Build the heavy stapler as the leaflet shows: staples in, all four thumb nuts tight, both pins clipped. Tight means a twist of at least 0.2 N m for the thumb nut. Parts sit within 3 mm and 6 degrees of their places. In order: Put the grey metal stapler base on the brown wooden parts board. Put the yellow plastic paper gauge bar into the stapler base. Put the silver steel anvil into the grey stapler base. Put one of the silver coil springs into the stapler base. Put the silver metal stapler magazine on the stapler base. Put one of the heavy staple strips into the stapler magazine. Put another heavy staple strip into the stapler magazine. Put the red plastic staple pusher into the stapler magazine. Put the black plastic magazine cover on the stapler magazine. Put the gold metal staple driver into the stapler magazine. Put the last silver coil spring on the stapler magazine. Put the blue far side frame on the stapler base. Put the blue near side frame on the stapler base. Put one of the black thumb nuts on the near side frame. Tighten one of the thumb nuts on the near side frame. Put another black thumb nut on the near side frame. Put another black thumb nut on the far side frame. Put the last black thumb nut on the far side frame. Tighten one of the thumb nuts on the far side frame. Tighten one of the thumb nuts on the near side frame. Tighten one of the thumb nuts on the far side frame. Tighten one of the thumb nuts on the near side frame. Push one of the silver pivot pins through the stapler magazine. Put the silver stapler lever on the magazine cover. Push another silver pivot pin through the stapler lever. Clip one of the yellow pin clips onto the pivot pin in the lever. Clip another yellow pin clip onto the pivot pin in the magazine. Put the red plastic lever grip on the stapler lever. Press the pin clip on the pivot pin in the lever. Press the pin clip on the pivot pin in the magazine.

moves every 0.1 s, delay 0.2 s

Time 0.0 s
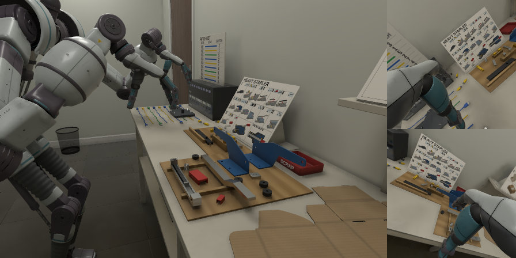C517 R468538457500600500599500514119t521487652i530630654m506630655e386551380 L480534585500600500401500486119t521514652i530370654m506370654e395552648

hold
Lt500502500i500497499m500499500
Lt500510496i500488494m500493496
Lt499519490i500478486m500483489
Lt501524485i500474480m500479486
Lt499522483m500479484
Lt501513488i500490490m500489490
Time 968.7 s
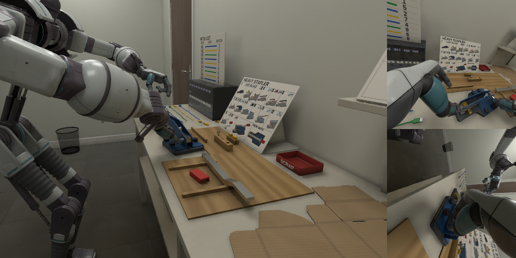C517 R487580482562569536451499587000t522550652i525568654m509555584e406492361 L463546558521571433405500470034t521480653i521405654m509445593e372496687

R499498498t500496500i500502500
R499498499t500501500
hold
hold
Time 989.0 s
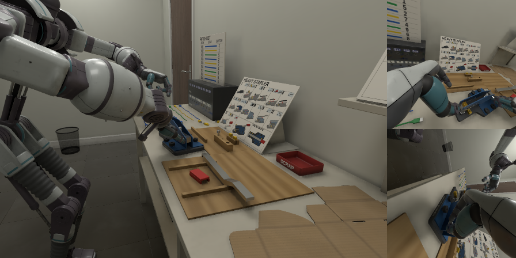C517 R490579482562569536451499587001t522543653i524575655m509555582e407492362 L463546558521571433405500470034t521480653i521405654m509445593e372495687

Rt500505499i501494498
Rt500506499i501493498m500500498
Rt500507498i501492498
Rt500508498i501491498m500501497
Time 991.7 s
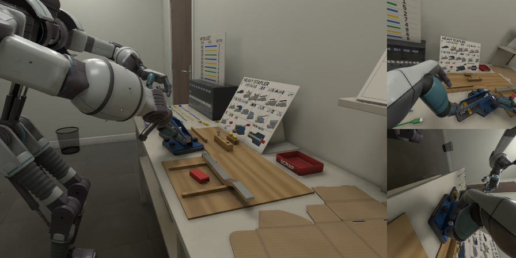C517 R489579482562569536451499587013t522535654i523583655m509554592e407492362 L463546558521571433405500470034t521480653i521405654m509445593e372495687

R491477488497508505500
R493470486496511508500
R498469486496513509500
R503474485497515509500
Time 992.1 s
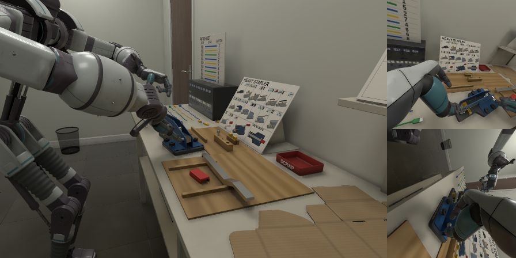C517 R485574478562572531456499590013t522535654i523582655m509554592e401487359 L463546558521571433405500470034t521480653i521405654m509445593e372495687

R507482485499515509500
R511488485500516509500
R513493486501516508500
R514494486501516508500
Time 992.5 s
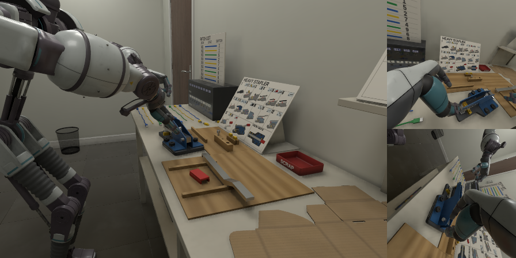C517 R485564472557580516475498597013t522535654i523582655m509554592e396482356 L463546558521571433405500470034t521480653i521405654m509445593e371495687

R513495486501515508500e500494500
R513494485500515508500
R514494485500516507500
R514496485501516508500
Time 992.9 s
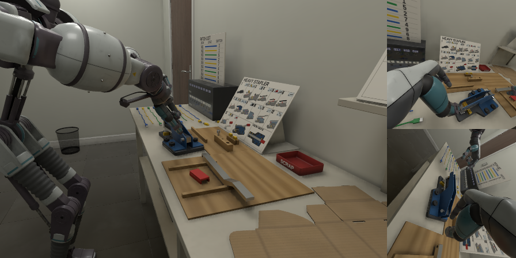C517 R490562465550587505497495600013t522535654i523582655m509554592e395481356 L463546558521571433405500470034t521480653i521405654m509445593e372495687

R514494485501516507500
R515493485501516507500
R514494485500516508500
R514495485500515508500
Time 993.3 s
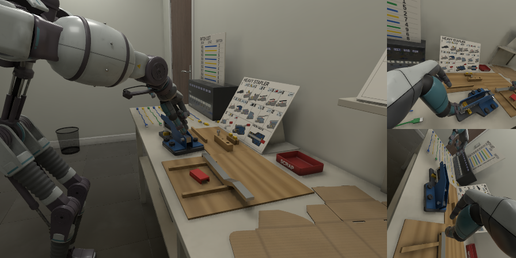C517 R496560459540592497520495598013t522535654i523582655m509554592e396479356 L463546558521571433405500470034t521480653i521405654m509445593e371495687

R514496485501515507500
R514495486501515507500
R511495488500512506500
R507497492500508504500
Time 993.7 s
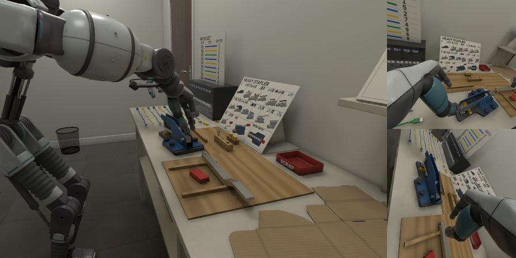C517 R501558452528595490541497591013t522535654i523582655m509554592e398479357 L463546558521571433405500470034t521480653i521405654m509445593e371495687

R504499496500505502500
R502499498
hold
hold
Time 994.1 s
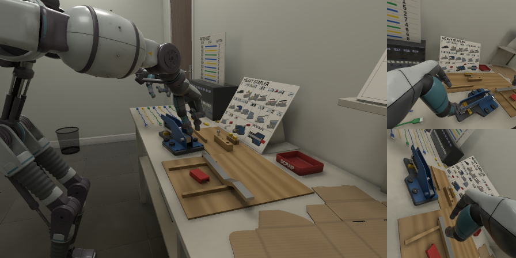C517 R504557448520597488553500585013t522535654i523582655m509554592e399479357 L463546558521571433405500470034t521480653i521405654m509445593e371495687

hold
Rt500498500i500502500m500500501
Rt499488502i500514502m499499512
Rt499472502i503530502m498515539
Rt500459499i503536499m497551557
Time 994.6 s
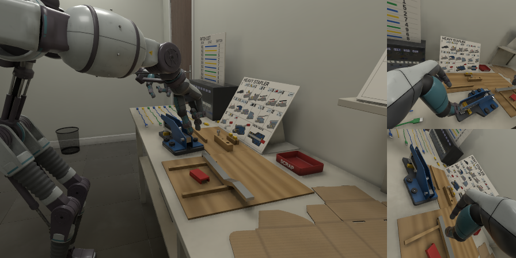C517 R504556448520597488553500585014t521534654i523583655m509554593e399479357 L463546558521571433405500470034t521480653i521405654m509445593e371495687

Rt501466497i506533496m498567548
Rt501476496i505521496m499555523
Rm500530504
Rm500516500
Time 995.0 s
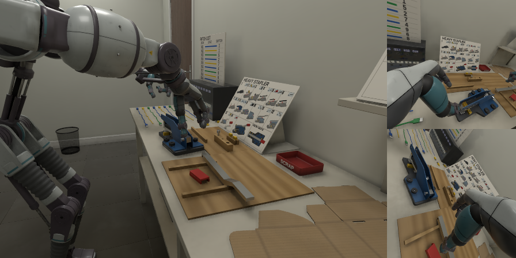C517 R504556448520597487553500585101t521494654i527623655m506607654e399479357 L463546558521571433405500470034t521480653i521405654m509445593e371495687

hold
hold
hold
hold
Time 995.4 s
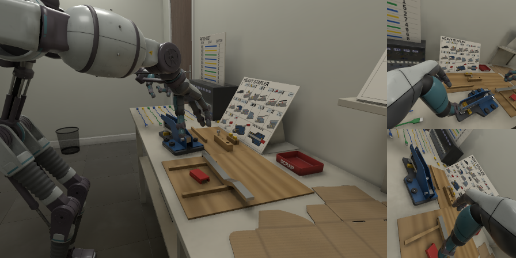C517 R504556448520597487553500585119t521486652i530630653m506630655e399479357 L463546558521571433405500470034t521480653i521405654m509445593e371495687

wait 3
R502501497500502501500t500506501i500496501m500499499
R505502494501504501500t500510501i500492501m500495499
R509505489503508502500t500512501i500489501m500492500
R513506485504512503500t500511500i500489500m500490500
R516508482504514504500t500511500i500490500m500489500
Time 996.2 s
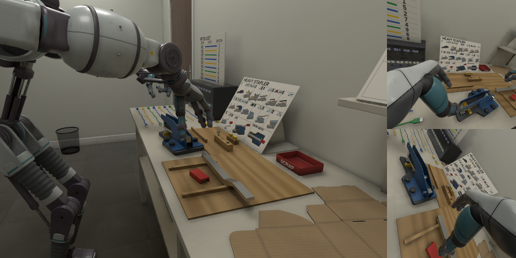C517 R505557447519597488557500582111t522494653i530624655m506627654e399479358 L463546558521571433405500470034t521480653i521405654m509445593e371495687

R518510481504515504500t500511500i500490500m500489500
R518511480505515504500t500511500i500490500m500489500
R517510479505515504500t500511500i500489500m500489500
R517509478505516504500t500511500i500489500m500489500
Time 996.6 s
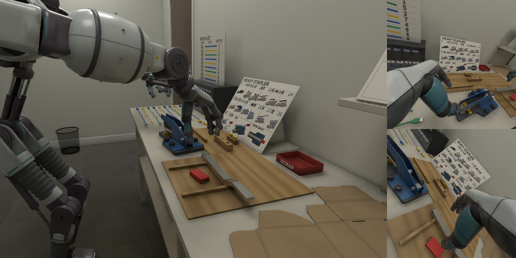C517 R511561439511599491572499569085t522507653i530610655m506614654e400479358 L463546558521571433405500470034t521480653i521405654m509445593e371495687

R517509478504516504500t500511500i500489500m500489500
R518510479504515504500t500509500i500489500m500488500
R517512481504515503500t500509500i500490500m500488500
R515517487503515502500i500495500m500490500
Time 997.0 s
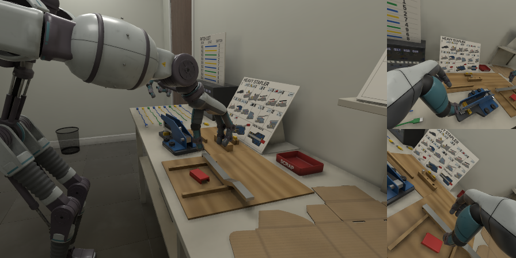C517 R518564431503600496585499552058t522520653i529597655m506600654e401481359 L463546558521571433405500470034t521480653i521405654m509445593e371495687

R511521493502514501500t500501500i500496500m500496500e510502505
R507519499500511500500t500502500m500498500
R504513501500507499500t500503500i500495500m500499500
R501508501t499500500i501500500
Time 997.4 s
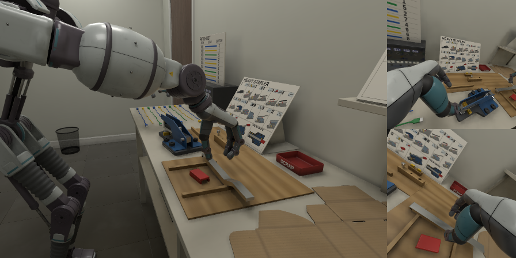C517 R523572426499600501594500534043t522526653i529589655m506589654e405482360 L463546558521571433405500470034t521480653i521405654m509445593e371495687

Rt500501500i500499500
R500500500499500500500i500502500
hold
hold
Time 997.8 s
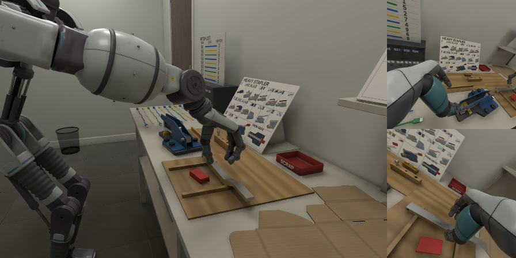C517 R524574426500600501596500530040t521527653i530587655m506588654e406483361 L463546558521571433405500470034t521480653i521405654m509445593e371495687

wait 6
R501502500t500501500i500499500m500499500
R501504500t500503500i500498500
R502508500t500506499i500495499m500499500
R503512499t499500500i500499500
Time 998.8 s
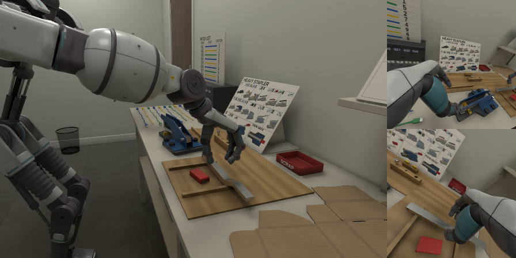C517 R524574426500600500596500530040t522528653i530588655m506588654e407483361 L463546558521571433405500470034t521480653i521405654m509445593e371495687

R502514499500499500500t500498500i500501500
R501513499
R500511500
R501509500
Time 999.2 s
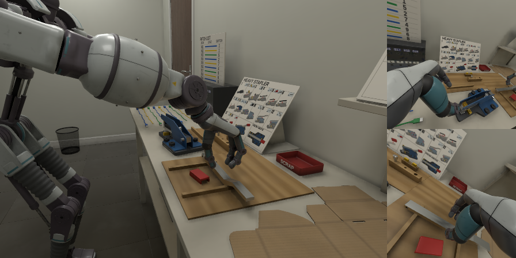C517 R525579426500600500595500530036t521530653i530586654m506587654e408484362 L463546558521571433405500470034t521480653i521405654m509445593e371495687

R500508500
R500508500
R500506500
R501504500
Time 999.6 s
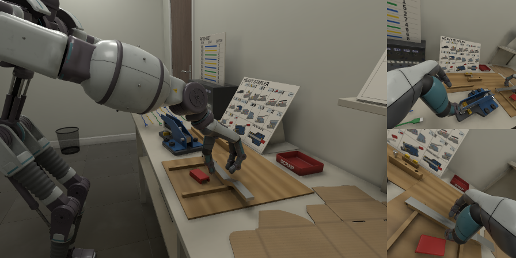C517 R525583426500600500595500530038t521529653i530587655m506587654e409485363 L463546558521571433405500470034t521480653i521405654m509445593e371495687

hold
hold
hold
R500501500t500501500i500498500m500499500
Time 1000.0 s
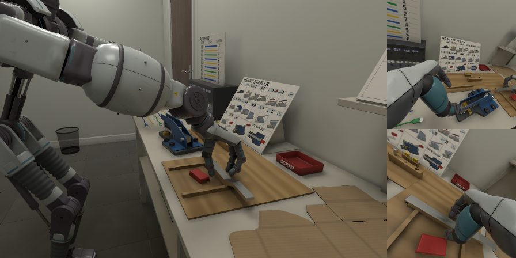C517 R525585426500600500595500530038t521529653i530587655m506587654e410486363 L463546558521571433405500470034t521480653i521405654m509445593e371495687

Rt500502500m500500501
R501503500t501509499i500494499m500498500
R501503500t500502500i500499500m500498500
R501503500t500505499i500496499m500497499
Rt499497501i500502501m500499500
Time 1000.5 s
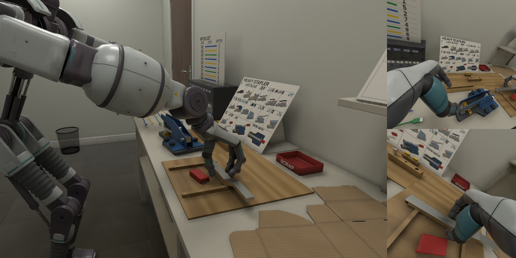C517 R525585426500600500595500530034t522531653i530585654m506587655e410486363 L463546558521571433405500470034t521480653i521405654m509445593e371495687

hold
R500500500
Rt500499500i500501500
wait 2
Rt500505500i500495500m500497500
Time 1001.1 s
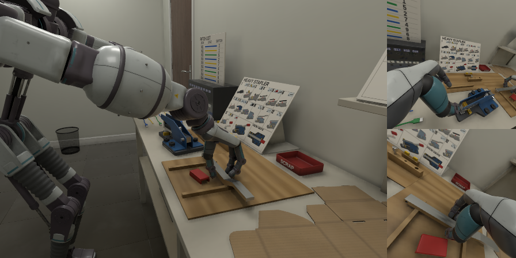C517 R525586426500600500595500530033t521531653i530585655m506585654e410487363 L463546558521571433405500470034t521480653i521405654m509445593e371495687

Ri500494500m500495500
Rt500505500i500494500
Rt500505500i500494500m500495500
Rt500505500i500494500m500495500
Rt500499500i500494500m500495500
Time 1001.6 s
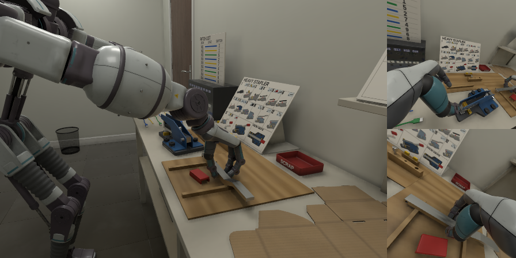C517 R525586426500600500595500530024t521536653i530579655m506580654e410487363 L463546558521571433405500470034t521480653i521405654m509445593e371495687

Ri500499499m500495500
Rt500508498i500495498m500499499
Rt502520495i500490496m500498498
Rt503529491i500484495m500495497
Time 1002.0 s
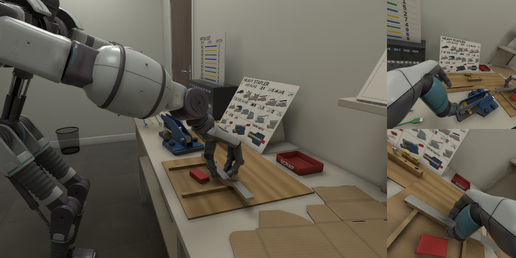C517 R525586426500600500595500530021t521534654i530576655m506576655e410487363 L463546558521571433405500470034t521480653i521405654m509445593e371495687

Rt503528491i500483494m500493497
Ri499482494
Rm501492497
hold
